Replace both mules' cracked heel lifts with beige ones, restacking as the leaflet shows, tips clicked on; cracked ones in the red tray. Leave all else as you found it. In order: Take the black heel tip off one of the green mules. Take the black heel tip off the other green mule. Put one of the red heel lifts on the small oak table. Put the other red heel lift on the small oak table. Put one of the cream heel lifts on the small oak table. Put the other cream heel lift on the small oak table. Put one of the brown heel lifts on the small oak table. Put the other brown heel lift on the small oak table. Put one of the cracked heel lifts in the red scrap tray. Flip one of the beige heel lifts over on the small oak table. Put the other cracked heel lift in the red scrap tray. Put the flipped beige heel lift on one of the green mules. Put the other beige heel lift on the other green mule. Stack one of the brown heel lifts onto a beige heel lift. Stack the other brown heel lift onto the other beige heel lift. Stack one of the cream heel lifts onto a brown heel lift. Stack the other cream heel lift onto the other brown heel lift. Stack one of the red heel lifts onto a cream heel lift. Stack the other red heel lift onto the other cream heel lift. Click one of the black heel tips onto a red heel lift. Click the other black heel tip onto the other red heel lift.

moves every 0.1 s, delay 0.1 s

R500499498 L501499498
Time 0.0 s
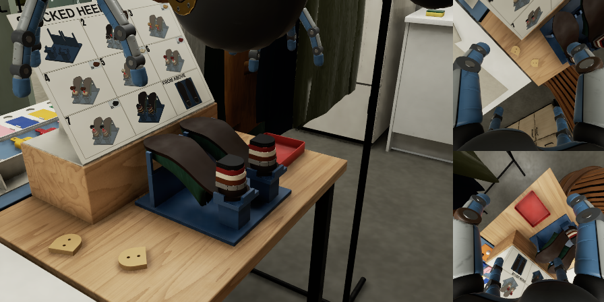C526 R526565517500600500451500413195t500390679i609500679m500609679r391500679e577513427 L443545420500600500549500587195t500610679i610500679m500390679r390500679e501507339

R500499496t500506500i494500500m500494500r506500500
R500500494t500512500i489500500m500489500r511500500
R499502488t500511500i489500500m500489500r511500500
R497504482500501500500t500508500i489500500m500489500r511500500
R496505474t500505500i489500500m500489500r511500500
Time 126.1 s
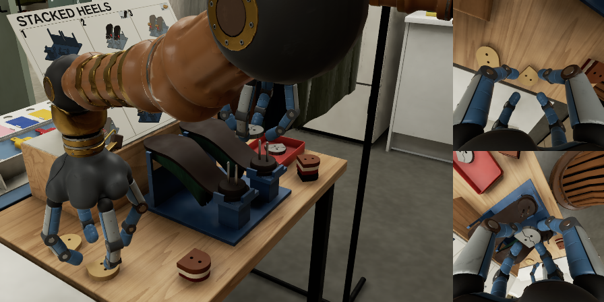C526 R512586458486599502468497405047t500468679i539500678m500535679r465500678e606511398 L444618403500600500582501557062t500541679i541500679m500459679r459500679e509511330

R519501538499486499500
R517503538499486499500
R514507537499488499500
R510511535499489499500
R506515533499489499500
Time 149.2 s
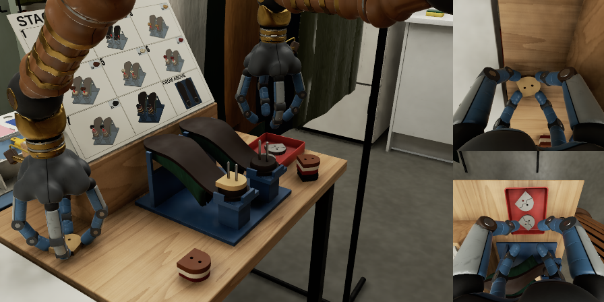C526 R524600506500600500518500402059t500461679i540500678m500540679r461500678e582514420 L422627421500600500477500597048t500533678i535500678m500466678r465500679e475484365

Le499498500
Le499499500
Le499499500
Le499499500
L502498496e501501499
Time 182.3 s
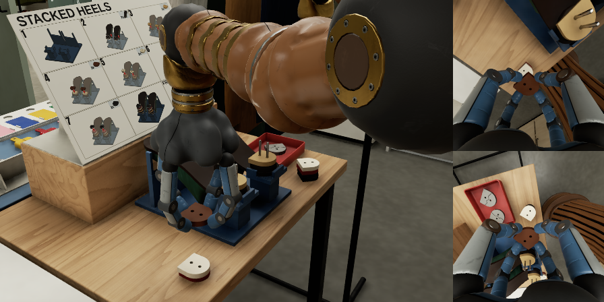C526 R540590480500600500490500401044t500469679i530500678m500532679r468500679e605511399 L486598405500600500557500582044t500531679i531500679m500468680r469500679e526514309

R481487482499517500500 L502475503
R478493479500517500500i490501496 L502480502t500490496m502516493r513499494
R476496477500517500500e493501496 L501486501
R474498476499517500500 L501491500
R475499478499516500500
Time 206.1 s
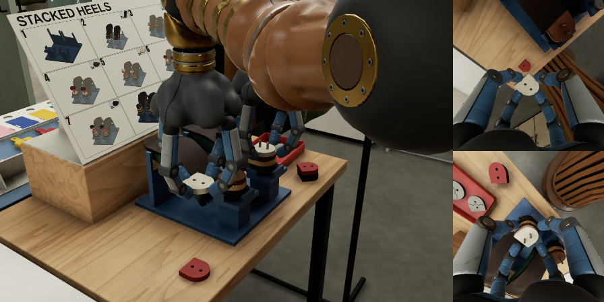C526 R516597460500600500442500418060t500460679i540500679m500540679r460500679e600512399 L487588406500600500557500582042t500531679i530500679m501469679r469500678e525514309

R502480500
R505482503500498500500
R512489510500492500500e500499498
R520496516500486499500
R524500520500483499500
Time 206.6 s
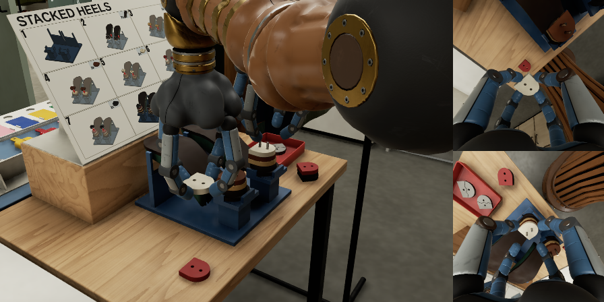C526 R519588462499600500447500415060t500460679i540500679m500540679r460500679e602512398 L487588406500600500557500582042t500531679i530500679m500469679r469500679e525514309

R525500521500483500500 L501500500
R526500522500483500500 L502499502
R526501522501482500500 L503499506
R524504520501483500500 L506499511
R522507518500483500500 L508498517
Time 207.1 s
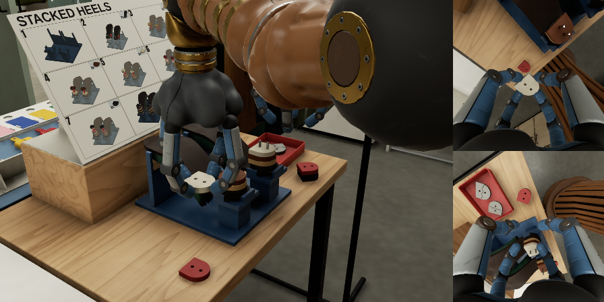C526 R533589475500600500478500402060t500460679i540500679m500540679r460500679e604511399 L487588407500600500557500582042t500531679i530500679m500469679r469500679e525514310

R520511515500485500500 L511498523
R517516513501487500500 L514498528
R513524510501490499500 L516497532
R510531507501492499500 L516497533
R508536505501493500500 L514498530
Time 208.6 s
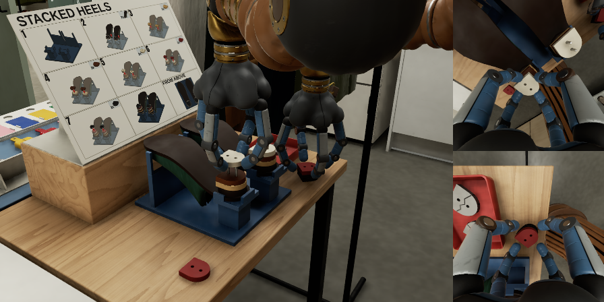C526 R546623486500600500518500402061t500460679i540500679m500540679r460500679e600513406 L500593437500600500556500583042t500531679i530500679m500469679r469500679e520511335

R500500498
hold
hold
Rt500503500i497500500m500497500r503500500 L501500499
Rt500505500i495500500m500494500r505500500 L501501499
Rt500505500i495500500r505500500 L501502498
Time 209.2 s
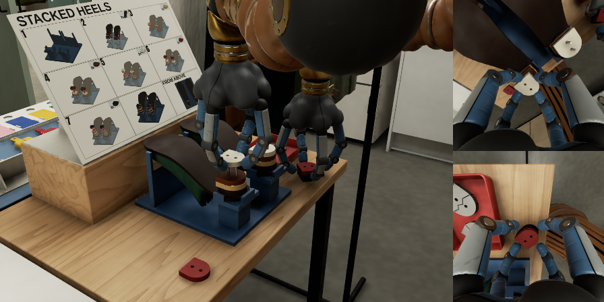C526 R545624486500600500518500402059t500461679i539500679m500540679r461500679e600513406 L500593437500600500556500583042t500531679i530500679m500469679r469500679e520511335

Rt500505500i495500500m500494500r505500500 L501503498
Rt500505500i495500500m500494500r505500500 L501503498
Rt500505500i495500500m500494500r505500500 L500503499
Rt500505500i494500500m500494500r505500500 L500503499
Rt500501500i494500500m500499500r501500500 L500503499
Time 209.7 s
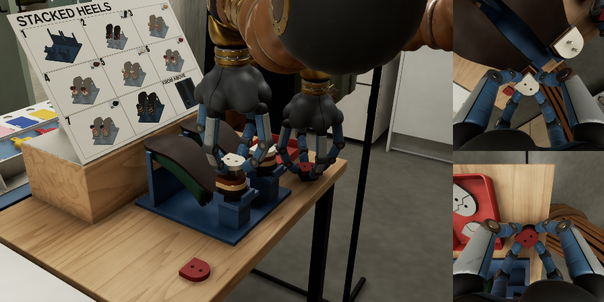C526 R545624486500600500518500402043t500469679i532500679m500531680r468500679e600513406 L500595437500600500556500583042t500531679i530500679m500469679r469500679e520511335

Rt500503498i496500498m500495497r504500498 L501504499
Rt500506497i492500496m500490495r509500496 L501504498
Rt500508497i491500495m500488495r511500495 L500504498
Ri490500495r511500495 L500504498
Rt500508497i489500495m500487495r512500495 L500504499
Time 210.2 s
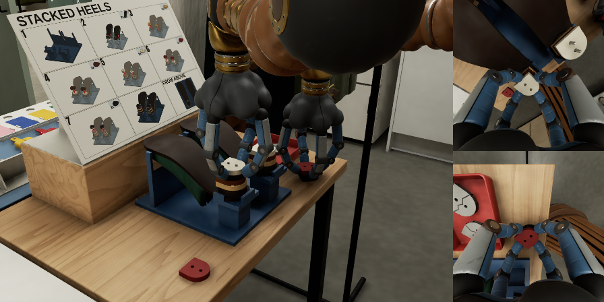C526 R545624486500600500518500402040t500470679i530500679m500530679r469500679e600513406 L500597436500600500556500583042t500531678i530500679m500469679r469500679e520511335

Rt500508496m500487494 L501504499
Rr513500495 L501503499
hold
Rt500509496i488500494r513500494
Ri487500494m499486494r514500494
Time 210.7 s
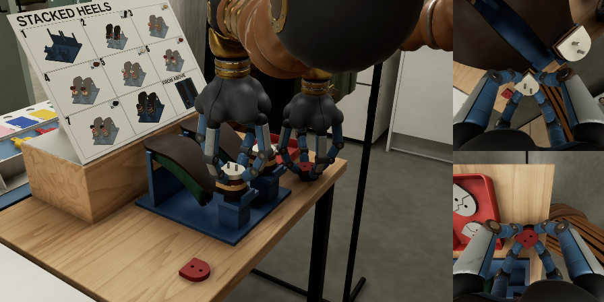C526 R545624486500600500518500402039t500470679i529500679m500530679r469500679e600513406 L500599437500600500556500583042t500531678i530500679m500469679r469500679e520511336

hold
Lt500493496i489500495m501511495r509500496
Lt500498499i496500499m500504499r503500499
Lt500501500i501500500m500499500r499500500
Lt500501500i501500500m500499500r499500500
Lt500502500i502500500m500498500r498500500
Lt500502500i502500500m500498500r498500500
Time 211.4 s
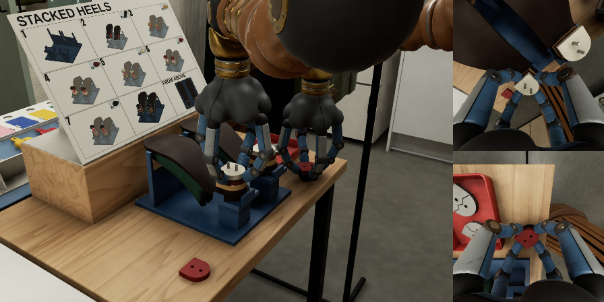C526 R545624486500600500518500402039t500470679i529500679m500529679r469499679e600513406 L500599437500600500556500583046t500532679i532500680m500467680r467500679e520511335

L500500498t500505500i507500499m500494499r495500500
Lt500505500r495500500
hold
hold
L501499499
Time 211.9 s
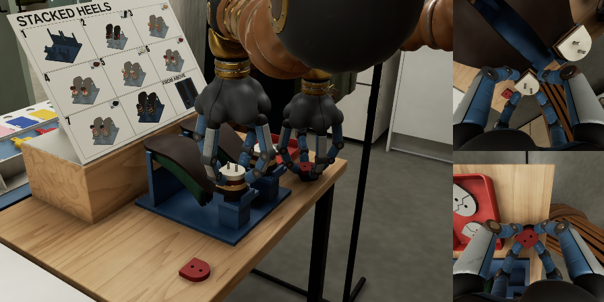C526 R545624486500600500518500402039t500470679i529500679m500529679r469499679e600513406 L500599436500600500556500583057t500538679i538500679m500462679r462500679e520511335

R501496499
R501492499
R500488499 L500496498
R500486498e500500495 L500493498
R500483497500502500500 L500487498
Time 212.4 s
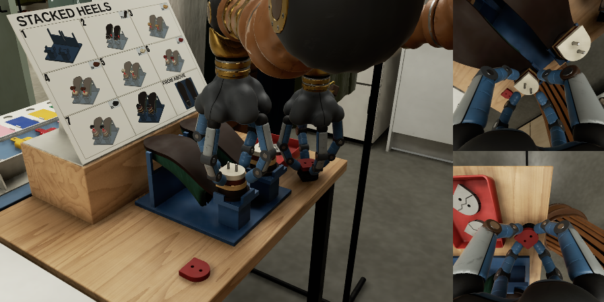C526 R545621486500600500518500402039t500470679i529500679m500529679r469499679e601513406 L500599437500600500556500583058t500538679i539500679m500461679r462500679e520511335

R498479496500504500500 L500482498
R496473496500506500500 L500481497
R496467495500508500500 L499482495
R496461494500510500500 L496487489
R495458493499511500500 L492494481
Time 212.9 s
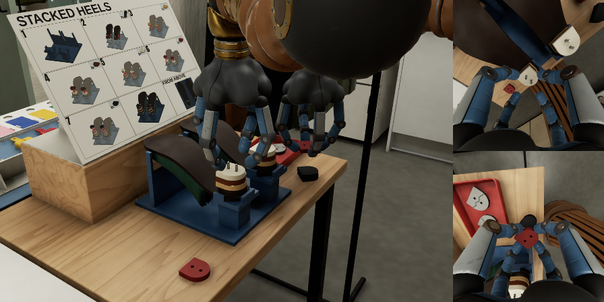C526 R544608484500600501509501400039t500470679i529500679m500529679r469499679e604512402 L500590436500600501556500583058t500538679i539500679m500461679r462500679e521511333

R491462491499511500500 L488499471
R487469488500510500500 L484502465
R485478485500512500500 L483503463
R483485483499515500500 L484503463
R480491482499516500500 L485503465
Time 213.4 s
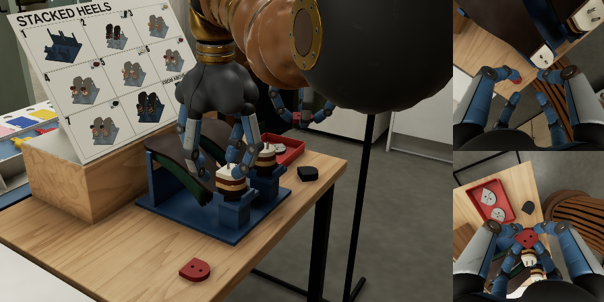C526 R537589478500600501484501401039t500470679i529500678m500529679r469499679e605511398 L492589418500600501556499583058t500538679i539500679m500461679r462500679e524514317

R477495480499517500500 L486502469
R476498478499517500500 L489502475
R476499477500516500500 L492502480
R478500479500515500500 L495501486
R480500481499513501500 L498500491
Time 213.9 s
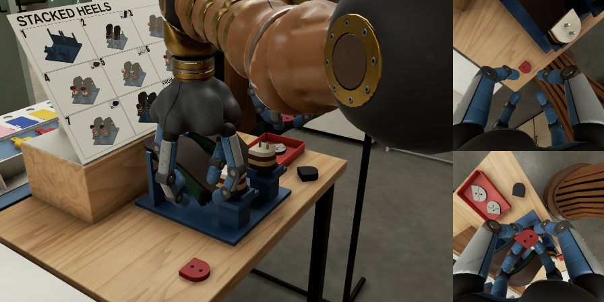C526 R526587468500600501456501410039t500470679i529500678m500529679r469499679e603512398 L486591405500600501556499583058t500538679i539500679m500461679r462500679e526514309

R485503486499509501500 L499499496
R490506490500505500500i488501495r515501493
R494508493500502500500
R495510494
R497509495 L501500499
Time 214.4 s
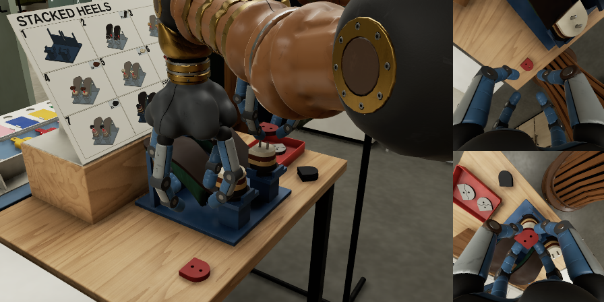C526 R518589461500600500443500418039t500470679i529500679m500529679r470500679e601512399 L485591403500600500556500583058t500538679i539500679m500461679r462500679e526514307

R498506496
hold
hold
hold
R501500499
R500501500
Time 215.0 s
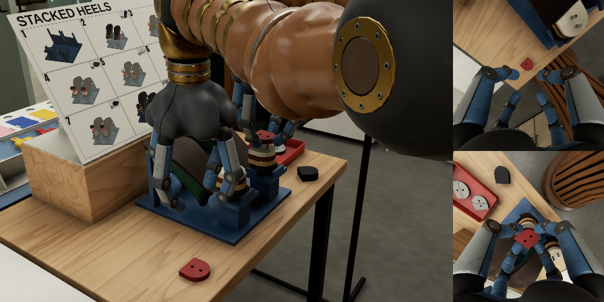C526 R517593460500600500443500418039t500470679i529500679m500529679r470500679e601512399 L485591403500600500556500583058t500538679i539500679m500461679r462500679e526514307

R500502500
R500503499
R501503499
R501503499
R501504498
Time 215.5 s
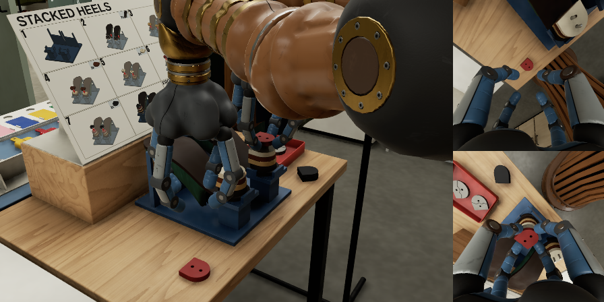C526 R516594460500600500443500418039t500470679i529500679m500529679r470500679e601512399 L485591403500600500556500583058t500538679i539500679m500461679r462500679e526514307

R500504499e497500498
R500504499
R500503499
R501502499
hold
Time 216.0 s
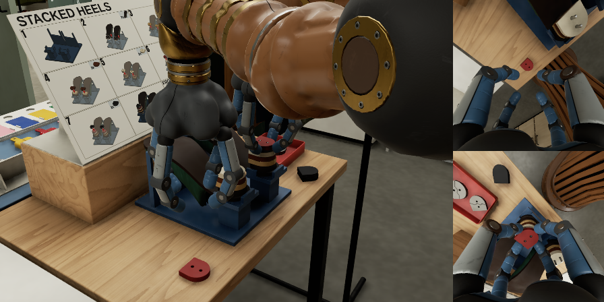C526 R516596460500600500443500418039t500470679i529500679m500529679r470500679e600512399 L485591403500600500556500583058t500538679i539500679m500461679r462500679e526514307

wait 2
Rt500505498i494500497m499493497r507500497
Rt500499500i499500500m500499500r501500500
Ri501500500m500501500r499500500
Rt500498500i502500500m500501500r499500500
Rm500502499r498500499
Rt500498500i503500500m500503500r498500500
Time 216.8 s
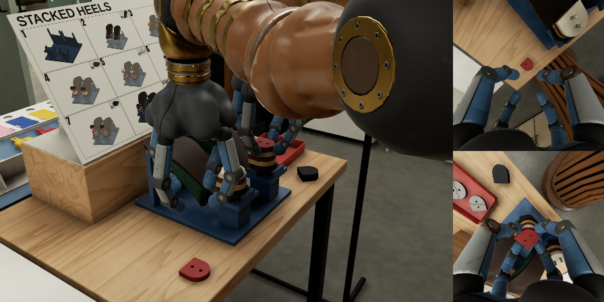C526 R517597460500600500443500418044t500468679i531500679m500531679r467500679e600512399 L485591403500600500556500583058t500538679i539500679m500461679r462500679e526514307

Rt500493500i507500500m500508500r493500500
Ri507500500r494500500
hold
hold
hold
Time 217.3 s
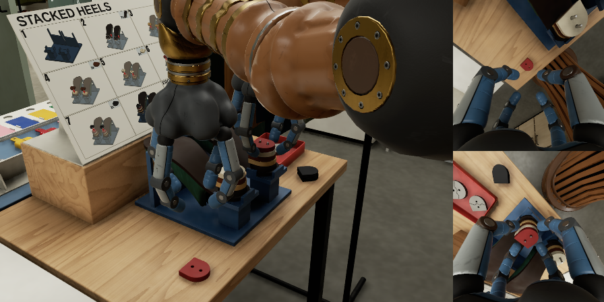C526 R517597460500600500443500418059t500461679i539500679m500539679r461500679e600512399 L485591403500600500556500583058t500538679i539500679m500461679r462500679e526514307

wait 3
R500498499
R500495499
R501489499
R501483499
R503482501500498500500
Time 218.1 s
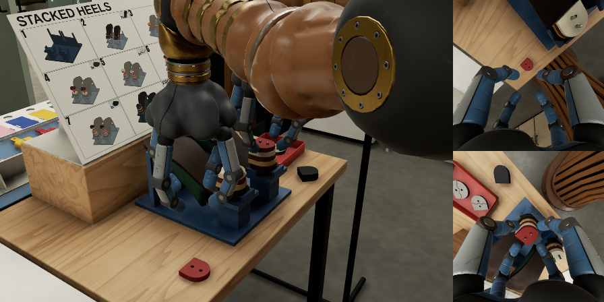C526 R517593460500600500443500418059t500461679i539500679m500539679r461500679e600512399 L485591403500600500556500583058t500538679i539500679m500461679r462500679e526514307

R507485505500494500500
R514491511500490500500
R520497518500487500500
R525500521500484500500 L501501499
R526501522500483500500 L501504499
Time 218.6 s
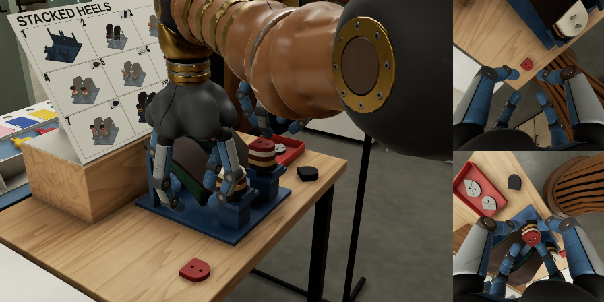C526 R524588467500600500458500409059t500461679i539500679m500540679r461500679e602512398 L485591403500600500556500583058t500538679i539500679m500461679r462500679e526514307

R526501522501483500500 L501510499
R525502521501483499500 L500517499
R523504519501483499500 L500524498
R521507517500483500500 L500530497
R519512514500485500500 L500535496
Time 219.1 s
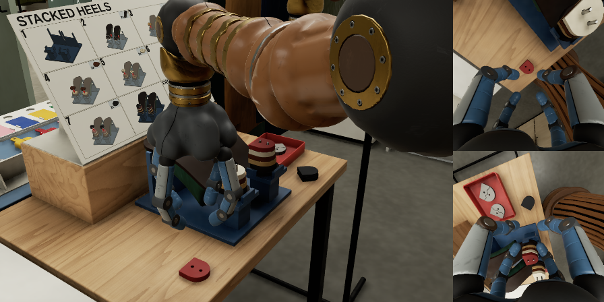C526 R537590479500600500491500400059t500461679i539500679m500540679r461500679e604511400 L485601403500600500556500583058t500538679i539500679m500461679r462500679e526514308

R516518513501489500500 L500537496
R513526510501492500500 L500535497
R509533506501493500500 L500530497
R506537503501494500500e493502503 L499522497
R505537501501494500500 L500516498
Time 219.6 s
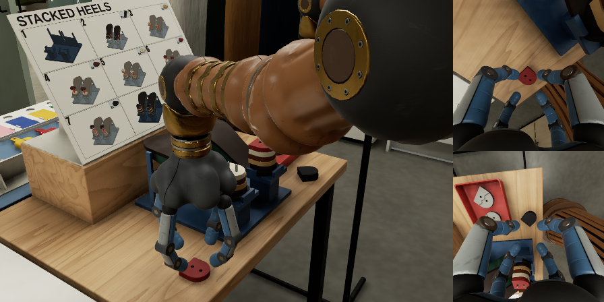C526 R544607485500600499511499401059t500461679i539500679m500540679r461500679e603512403 L484620402500600500556500583058t500538679i539500679m500461679r462500679e524514312

R504533500501495500500 L500512498
R503526500501496500500 L501510498
R503519500501497500500 L501508499
R502513499 L501506500
R501510499 L500504499
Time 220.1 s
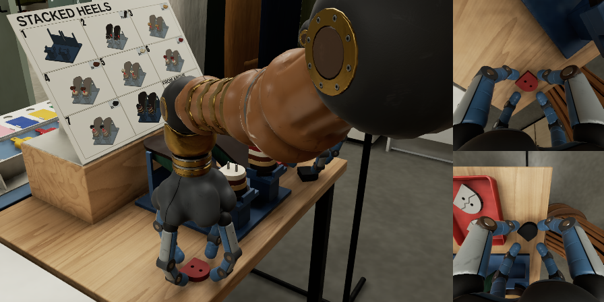C526 R545620486500600500518500402059t500461679i539500679m500540679r461500679e600513405 L485626401500600500556500583058t500538679i539500679m500461679r462500679e524514314

R500510499 L500503499
R500509498 L500502499
R500507498
R500504499
R500501499
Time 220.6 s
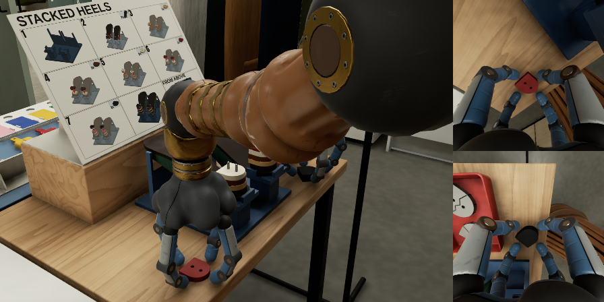C526 R546626486500600500518500402059t500461679i539500679m500540679r461500679e599513406 L484627402500600500556500583058t500538679i539500679m500461679r461500679e523514315

hold
hold
Lm500501500
Lr499501500
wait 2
Rt500506500i495500500m500494500r505500500 Lt500496500i496500500m500505500r504500500
hold
Rt500506500i495500500m500494500r505500500 Lt500496500i496500500r504500500
Rt500506500i494500500m500494500r505500500 Lt500496500i496500500m500505500r504500500
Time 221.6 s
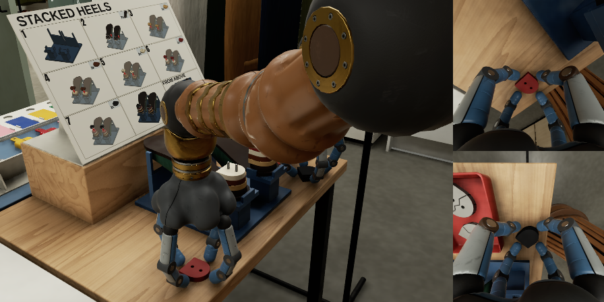C526 R545626486500600500518500402050t500465679i536500679m500536679r464500679e599513406 L484627402500600500556500583051t500535679i537500679m500465679r463500679e523514315

Rt500505500i495500500m500494500r505500500 Lt500496500i496500500r504500500
Rt500506500i494500500m500494500r505500500 Lt500496500i496500500m500505500r504500500
Rt500501500i494500500m500498499r505500500 Lt500496500i496500500m500505500r504500500
Rt500503499i497500499m500495498r503500499 Lt500501500i496500500m501500500r504500500
Rt500506497i492500496m500490495r508500496 Lt500499500i500501500m500501500r501500500
